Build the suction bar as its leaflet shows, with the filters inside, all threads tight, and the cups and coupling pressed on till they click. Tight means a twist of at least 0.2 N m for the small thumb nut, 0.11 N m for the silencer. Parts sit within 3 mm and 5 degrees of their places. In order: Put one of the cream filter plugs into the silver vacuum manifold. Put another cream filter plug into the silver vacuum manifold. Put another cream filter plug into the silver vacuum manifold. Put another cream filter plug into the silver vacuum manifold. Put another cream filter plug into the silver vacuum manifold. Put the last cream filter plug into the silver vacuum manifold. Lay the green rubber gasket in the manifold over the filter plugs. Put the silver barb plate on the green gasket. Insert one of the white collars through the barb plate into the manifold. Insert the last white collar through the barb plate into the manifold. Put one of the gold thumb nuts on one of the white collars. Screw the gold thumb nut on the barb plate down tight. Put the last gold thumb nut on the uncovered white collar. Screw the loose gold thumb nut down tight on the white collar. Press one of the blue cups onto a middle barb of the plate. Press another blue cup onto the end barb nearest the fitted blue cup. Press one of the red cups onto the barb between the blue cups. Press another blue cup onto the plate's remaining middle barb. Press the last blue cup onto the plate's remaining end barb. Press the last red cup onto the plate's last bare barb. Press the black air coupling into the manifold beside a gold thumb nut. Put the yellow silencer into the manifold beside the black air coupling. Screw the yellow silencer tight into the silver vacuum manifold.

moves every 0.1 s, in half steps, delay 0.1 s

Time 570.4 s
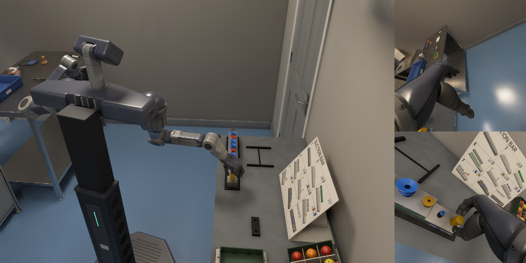C534 R540774553500600499600500506033t515523624i524571626m506571625r490540566l478539559e447743574 L324710674501600500525500403096t515512623i521394624m504394625r487393622l472396602e284699599

R497504497503406503500
R497506497503418503500e564516455
R496504495503450503500
hold
hold
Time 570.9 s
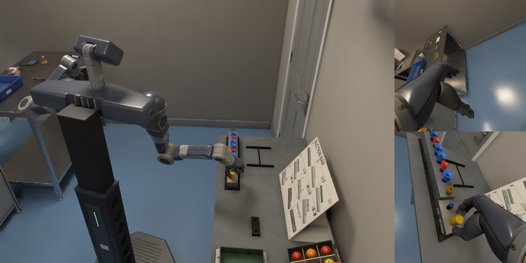C534 R540775553500600500573500568033t515523624i524571626m506571625r490540566l478539559e459747562 L325710674500600500525500403096t515512623i521394624m504394625r487393622l472396602e284699599

hold
hold
R500500497500500500500
Rt500507501i500490500m500492500
Rt500511501i500487500m500488500
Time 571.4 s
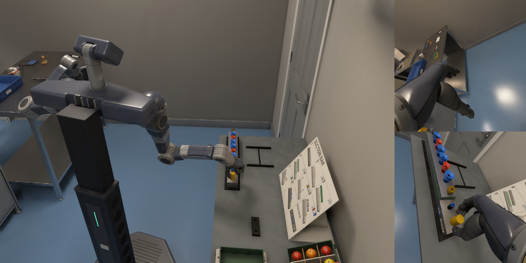C534 R540775553500600500573500568030t515524624i524569626m506570625r490540566l478539559e458747562 L324710674500600500525500403096t515512623i521394624m504394625r487393622l472396602e284699599

Rt500511500i500493499m500489500
R500502497500502500500t500503499i500497499
R500502497t501507497i499494498m500498498
Rt501511496i499492498m500497497r500500497l501501498
R499500498500520500500t501512497i499492498m500496497
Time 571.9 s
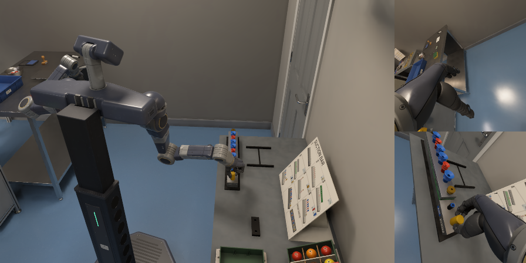C534 R540775553500600500574500567018t515529624i524562626m506563625r490540565l479539559e458748562 L324710674500600500525500403096t515512623i521394624m504394625r487393622l472396602e284699599

R499500498500556500500r500500497l501501497e450500512
R502500499500580500500r500500497e438486541
R502500499500594500500t502513497m500495498r500500497l500500498
R499500498500602500500t503515496i498492498m500494498r500500497l500500498e456434608
R499500498500602500500t504516496i498491498r500500497l500500498
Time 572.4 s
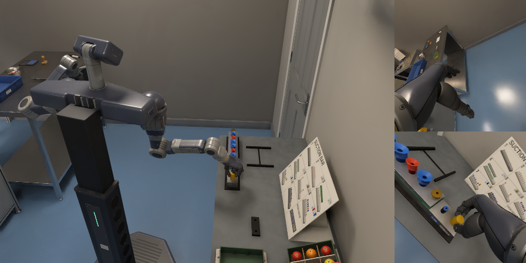C534 R540775553500600501600500499018t514530624i525562626m507563625r490540561l479540555e444740577 L324710674500600500525500403096t515512623i521394624m504394625r487393622l472396602e284699599

R499502498501596502500i498490497l500501498
R500502500500592503500m499493497r500501497l500501498e516410587
R500502500500592503500
R502502499498592501500l500501498
R503502500498594501500r499501499
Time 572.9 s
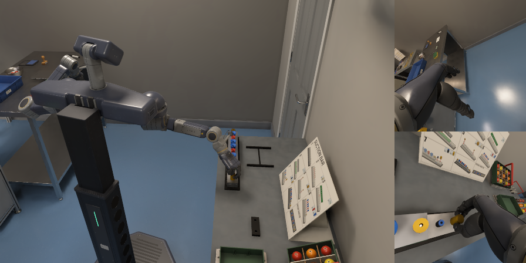C534 R540775553500600501562501422017t515531624i525562626m506563625r490541557l478541552e449718599 L324710674500600500525500403096t515512623i521394624m504394625r487393622l472396602e284699599

R503500500501600502500
R502502499501606502500
R502502499500610503500r500502499
R502500499501612502500e616460486
R502500499501614502500
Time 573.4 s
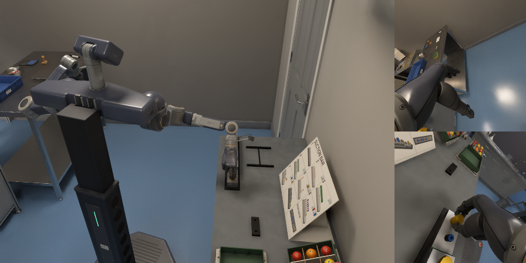C534 R540775553502600500468501405017t515531625i525562626m506563625r490543556l478542551e473710599 L324710674501600500525500403096t515512623i521394624m504394625r487393622l472396602e284699599

R502500499503614503500e619460459
R503500497504614502500
R502500496503612500500e596464445
R500500497501608502500
R502500499501574502500
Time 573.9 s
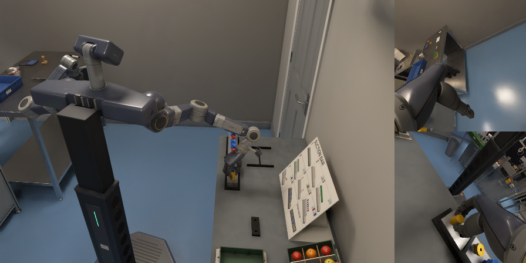C534 R540775553501600499402501482017t515531625i525562626m506562625r490543556l478542551e499701586 L324710674500600500525500403096t515512623i521394624m504394625r487393622l472396602e284698599

R500500497503530500500
R500500497502506499500
hold
Rt502513496i497490497m500495498
Rt501505499i499496499m500498500
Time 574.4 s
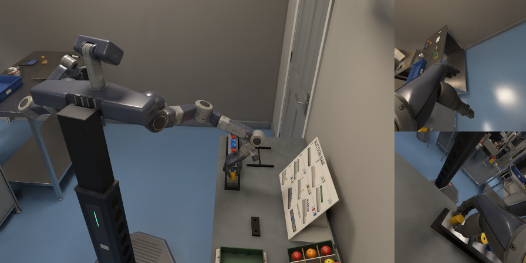C534 R540775553501600500400501495017t515531625i525562626m506562625r490543556l478542551e501700584 L324710674500600500525500403096t515512623i521394624m504394625r487393622l472396602e284698599

Rt500499500i500501500m500501500
R500500500500498500500t500498500i501502500m500502500
R500500500500496500500t500497500i500503500m500503500
R500500497500462500500t500496500i500504500m500504500e480506517
R499500496500418500500t500494500i499508499m500507500r500499504l501498502
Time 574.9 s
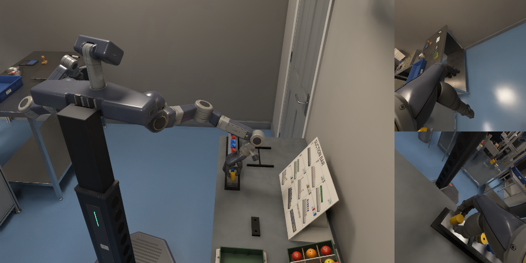C534 R540775553501600500401501483025t515527625i525566626m506566625r490543556l478542551e500700586 L325710674500600500525500403096t515512623i521394624m504394625r487393622l472396602e284699599

R497500500500394500500i499506499m500505500l501497503e424530550
R497498500500390500500i499503499m500502500r500498507l500498505
R499498498499388498500e396536546
R499500498499388498500i500499500r500501503l500500503
R499500498500388500500r500500502e386538525
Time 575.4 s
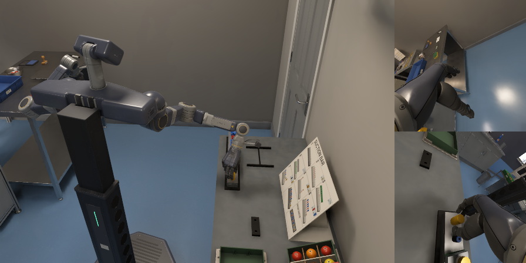C534 R540775553501600501465501406034t515522625i524571625m506570625r490541563l478539557e474710598 L324710674500600500525500403096t515512623i521394624m504394625r487393622l472396602e284698599

R499500498500388500500r500500502l501500502
R499500498499392498500e399530503
R500500497499396498500l501500502
R499500496499402498500r500499501l500500501
R499500496499410498500l500500501
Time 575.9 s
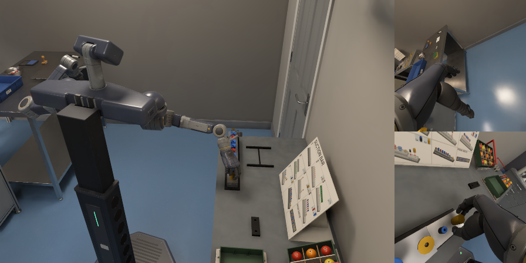C534 R540775553500600501561501421034t515522625i524571625m506570625r490541565l479539559e449718599 L324710674500600500525500403096t515512623i521394624m504394625r487393622l472396602e284698599

R499500496500414500500
R499502496500412500500
R500500497500408500500
R502500499500402500500
R502502499500398500500
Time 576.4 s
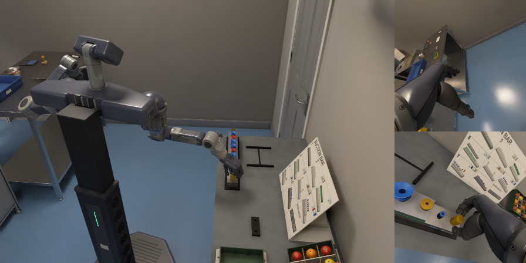C534 R540775553500600500600500494034t515522625i524571625m506570625r490540566l479539560e444737582 L324710674501600500525500403096t515512623i521394624m504394625r487393622l472396602e284699599

R500502497501398502500
R497504497503402503500e561544415
R497506497503414503500e569516458
R499504498503448500500
R499502498503482500500
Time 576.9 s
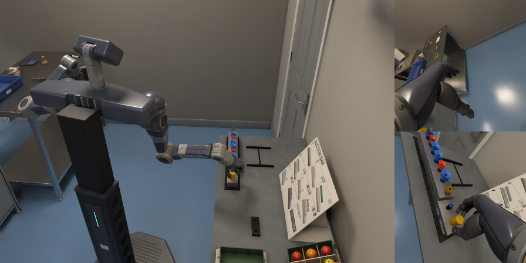C534 R540775553501600500574499567034t515522625i524571625m506570625r490540566l479539560e458747563 L325710674500600500525500403096t515512623i521394624m504394625r487393622l472396602e284699599

hold
R497500497
hold
hold
Rt500510500i500492500m501492500
Rt500513500i500488500m501488500
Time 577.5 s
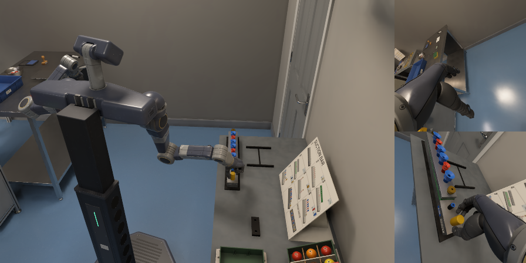C534 R540775553501600501574499568033t515523625i524571625m506570625r490540566l479539560e458747563 L324710674500600500525500403096t515512623i521394624m504394625r487393622l472396602e284699599

Rt500507500i500493500m500495500
Rt500505498i499499499m499499499r500500499l500500499
R500500497500502500500t501511496i499499498m499497497r500500497l500500498
R502500499500508500500t501515495i499496498m500494497l501500497
R500500500500536500500i499495499r500500497l501501497
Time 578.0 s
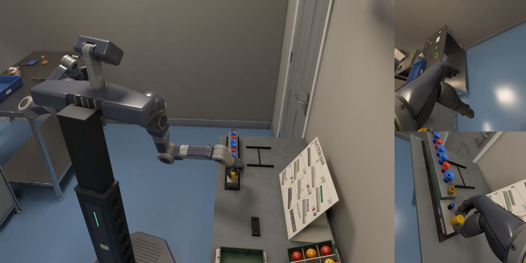C534 R540775553500600500574500567019t515530624i524564625m506564625r490540564l478539558e457747563 L324710674500600500525500403096t515512623i521394624m504394625r487393622l472396602e284699599

R500500500500568500500i499494499m500494498r500500497
R503498500500586500500r500500497l501501498e434486534
R503498500500598500500t502513496r500500497l500500498
R502500499500604500500r500500497l500500498
R500500497498600501500
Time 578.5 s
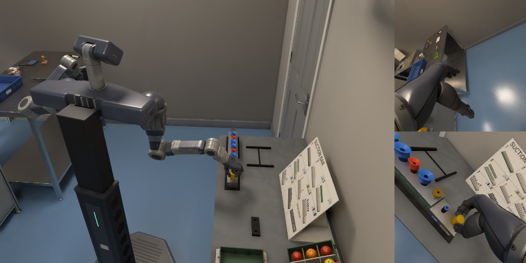C534 R540775553500600501600500501018t514530624i524563625m506563625r490540560l479540554e443739578 L324710674500600500525500403096t515512623i521394624m504394625r487393622l472396602e284698599

R500500497498596501500r500501498l500501498
R500500497498594501500
R502500499498594501500e535434557
R502500499497596500500r499501499l500501499
R502500499497600500500
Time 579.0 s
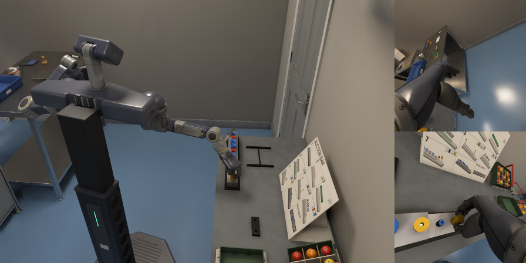C534 R540775553500600501563501422018t515531624i524563625m506564625r490541557l479541552e450720598 L324710674501600500525500403096t515512623i521394624m504394625r487393622l472396602e284699599

R502500499498604501500
R500500497498608501500r500501499e602462504
R502500496500610500500
R500500497500612500500e617454482
R499500496500612500500e619448472
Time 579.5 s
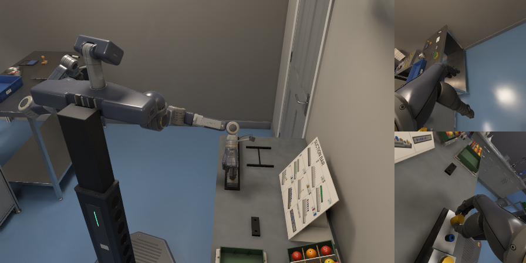C534 R540775553500600499467499406018t515531624i524563625m506564625r490542556l478542551e477710597 L324710674500600500525500403096t515512623i521394624m504394625r487393622l472396602e284699599

R499500496501612502500
R499500496503612500500e600462447
R499500496502612499500
R499498498500594500500
R499498498500550500500
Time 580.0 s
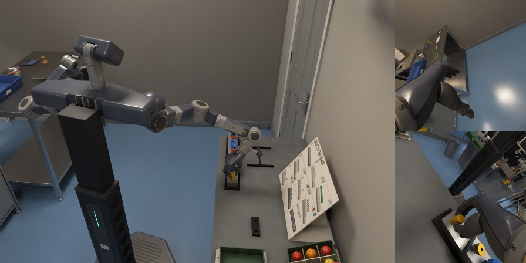C534 R540775553499600500402499482018t514531624i524563625m506564625r490542556l478542551e501700585 L325710674500600500525500403096t515512623i521394624m504394625r487393622l472396602e284699599

R499500498502514499500
R497498500502502499500
hold
Rt501508498i499497499m500496499
Rt500501500i500499500m500499500
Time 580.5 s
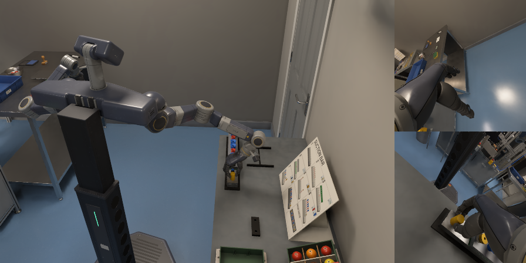C534 R540775553499600500400499495018t515530624i524563625m506564625r490542556l478542551e502700584 L325710674500600500525500403096t515512623i521394624m504394625r487393622l472396602e284699599

Rt500499500i500501500m500501500
R499500498t500498500i500503500m500503500
R499500498500482500500t500497500i500504500m500504500e495498507
R499500498500438500500t500495500i500505500m500506500r500499501l500499501
R500500500502404499500t500495500i500504500m500504500r500497503l500498504e436526548
R499500498502390499500i500503500r500499506l500499503
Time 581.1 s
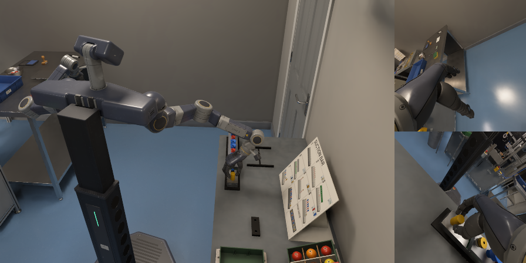C534 R540775553499600500407499464029t515525624i524568625m506569625r490541557l478541552e495703590 L325710673500600500525500403096t515512623i521394624m504394625r487393622l472396602e284699599

R499498498500388500500m500501500r500499505l501498503e402534552
R499498498499388498500l501499504
R499498498499388498500r500500502l501499504e384536535
R499498498500388500500r500500502l500501503
R499500498500390500500r500500502l500500502e393530509
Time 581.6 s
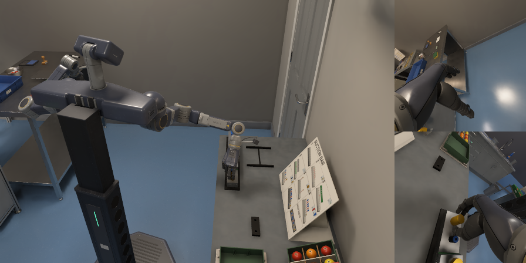C534 R540775553499600500486500401033t515523624i524571625m506571625r490540563l479539558e466712600 L324710674500600500525500403096t515512623i521394624m504394625r487393622l472396602e284699599

R500500497500394500500r500500502
R500500497500400500500r500500502
R499500496502408499500
R499500496502414499500
R499500496500416500500
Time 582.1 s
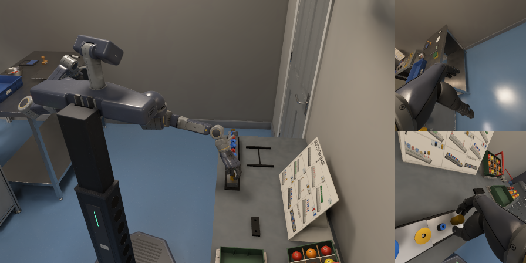C534 R540775553499600500572501431033t515523624i524571625m506571625r490540566l478539560e447719598 L324710674500600500525500403096t515512623i521394624m504394625r487393622l472396602e284698599

R500500497500414500500
R502500496500410500500
R503500497502402499500
R502502499503394500500
R499502498503396503500e551570391
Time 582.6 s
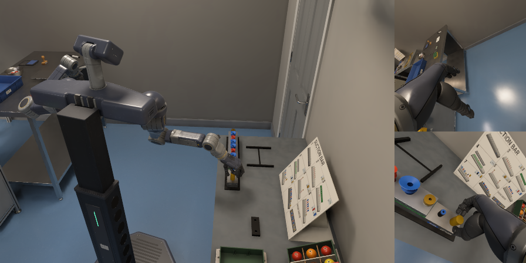C534 R540774553501600499599499511033t515523624i524571625m506571625r490540566l478539560e447742574 L324710674501600500525500403096t515512623i521394624m504394625r487393622l472396602e284698599

R496506498503404503500e567536431
R497504497503426503500
R497502497501462502500e537500491
hold
hold
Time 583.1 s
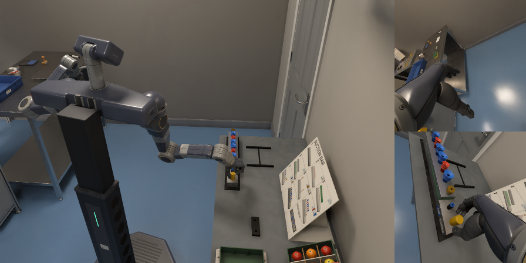C534 R540775553500600499573500568033t515523624i524571625m506571625r490540566l478539560e459746565 L325710674500600500525500403096t515512623i521394624m504394625r487393622l472396602e284699599

hold
hold
Rt500503500i500497500m500497500
Rt500512500i500488500m500488500
hold
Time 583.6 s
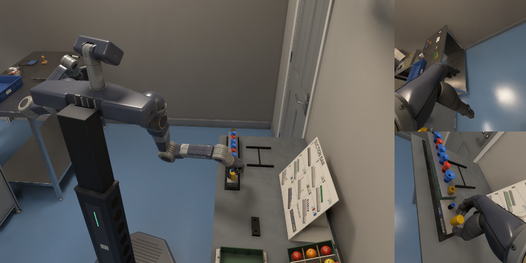C534 R540775553500600500573500568030t515524624i524569625m506569625r490540566l478539560e459746565 L324710674500600500525500403096t515512623i521394624m504394625r487393622l472396602e284699599

R502500499500502500500t501504499i499498499m500498499
R500500497t501508497i499499498m500498497r500501498l501501498
R500500497500508500500t502514495i499496498m500496497r500500497
R502500499501540502500m500494498r500500497l501500497e464496516
R503498500501576502500i499494499r500500497l500500497e440482544
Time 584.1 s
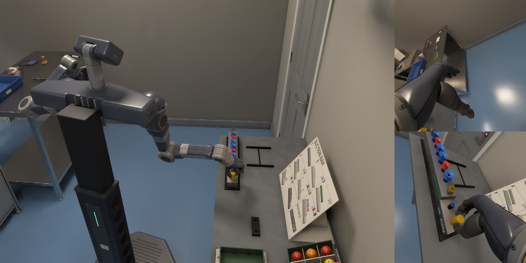C534 R540775553499600500578501562018t515531624i524563625m506564624r490540564l479540558e456746567 L324710674500600500525500403096t515512623i521394624m504394625r487393622l472396602e284698599

R503498500500598500500r500500497e437460580
R500500500500608500500r500500497l500500498
R500500500498606501500r500500497l501501498
R502500499498596501500l501501498
R502500499498590501500r500501497l500501498
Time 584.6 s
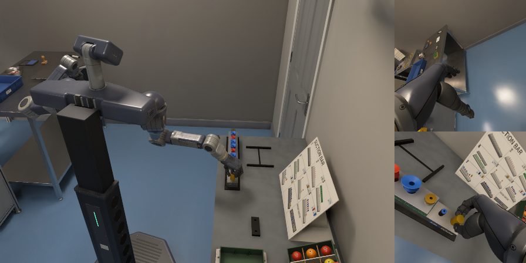C534 R540775553499600501597501475018t514530624i524563625m506563625r490540559l479540554e446728592 L324710674500600500525500403096t515512623i521394624m504394625r487393622l472396602e284699599

R502500499498586501500
R502500499498584501500
R502500499498586501500r500501499l500501499
R502500499498592501500
R503500497498600501500
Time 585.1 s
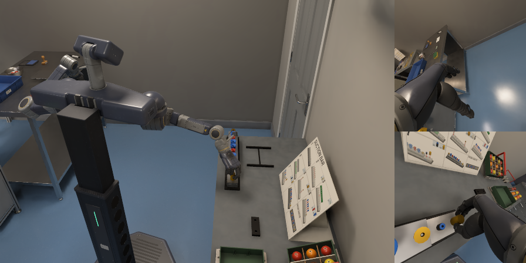C534 R540775553499600501548502412018t514531624i524563625m506564625r490541557l478541552e456712602 L324710674500600500525500403096t515512623i521394624m504394625r487393622l472396602e284699599

R503500497500606503500r499501499l500500499
R503500497500610503500e609470484
R502500496501612502500
R502500496500612500500e614464463
R502500496500612500500
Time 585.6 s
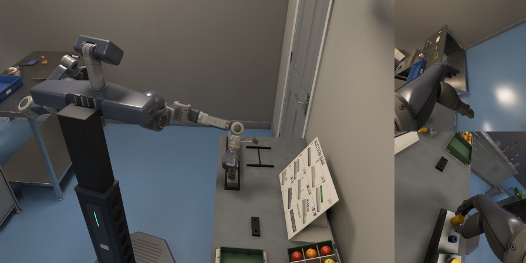C534 R540775553500600501450501414018t514531624i524563625m506564625r490542556l478542551e483705596 L324710674500600500525500403096t515512623i521394624m504394625r487393622l472396602e284699599

R502500496501612502500e600466444
R500500497501612502500
R500500497503598500500
R500500497503556500500e534482472
R500498497502518499500
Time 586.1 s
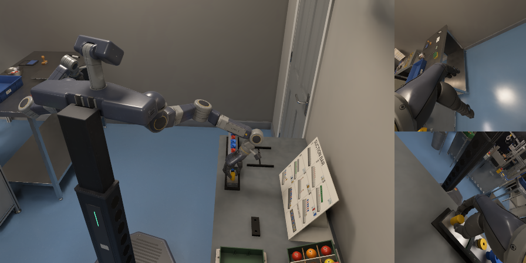C534 R540775553500600501400500492018t514531624i524563625m506564625r490542556l478542551e503698584 L325710674500600500525500403096t515512623i521394624m504394625r487393622l472396602e284699599

hold
hold
Rt502508498i499497499m500496499
R500500497t500502500i500499500m500499500
Rt500499500i500501500m500501500
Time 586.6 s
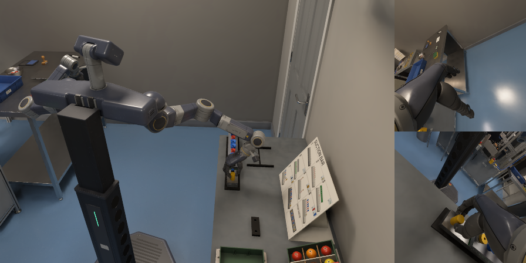C534 R540775553500600501400500495019t514530624i524563625m506564625r490542556l478542551e503698584 L324710674500600500525500403096t515512623i521394624m504394625r487393622l472396602e284699599

R500500497500492500500t500498500i500502500m500502500
R499500498500458500500t500497500i500504500m500503500
R500500500500422500500t500495500i500506500m500505500r500500501l500500501e454520538
R500500500500406500500t501495500r500500503l500499504
R497498500500404500500r500499504l500499503e423526549
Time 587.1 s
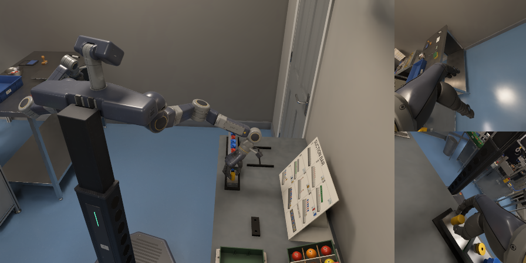C534 R541775553500600501415500448030t514525624i524570625m506570625r490542557l478541552e494702591 L325710674500600500525500403096t515512623i521394624m504394625r487393622l472396602e284699599

R497498500500402500500r500498507l501498505
R499500498502402499500r500499505l501500503e402528540
R499500498500402497500l500500503
R499500498499402498500t500499501r500500502l500500502e401528523
R499500498499402498500r500500502
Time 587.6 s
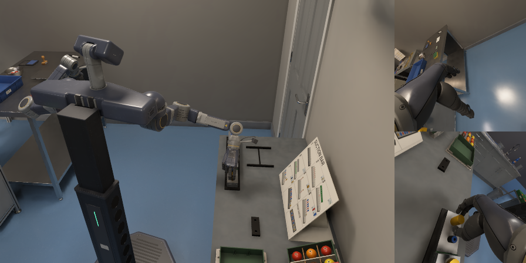C534 R540775553500600501491501400033t515523624i524571625m506571625r490541564l478540558e468710601 L324710674500600500525500403096t515512623i521394624m504394625r487393622l472396602e284699599

R499500498500404500500e413520507
R499500498500408500500r500500501l501500501
R499500498500414500500
R500500497499442498500e469504501
R502500496499476498500l500499501
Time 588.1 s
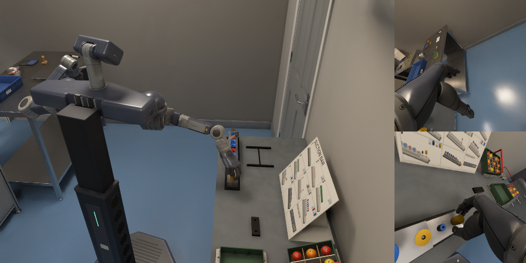C534 R540775553500600500564501424033t514523625i524571625m506571625r490540566l479540559e451713602 L324710674500600500525500403096t515512623i521394624m504394625r487393622l472396602e284699599

hold
hold
R500500497t501503500i500498500m500498500
Rt501512500i500490500m500490500
Rt501505499i499498500m500498500
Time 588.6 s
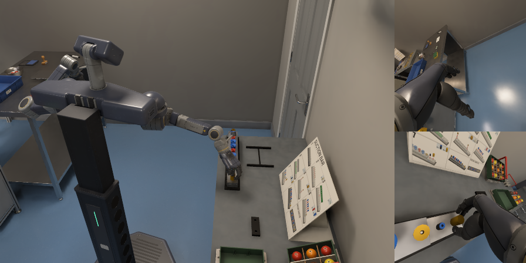C534 R540775553500600500566500425027t515526625i524568626m506568626r490540566l478539560e451713602 L324710674500600500525500403096t515512623i521394624m504394625r487393622l472396602e284699599

Rt501514496i499493498m500493497r500500498l501501498
R500500497500502500500t502524491i498490496m499490495r500500497
R500500497500508500500t503530488i498485495m499486494r500500497l501500497
R502500496501538502500i498487496r500500497l501500497
R502500496501572502500i498487496r500500497
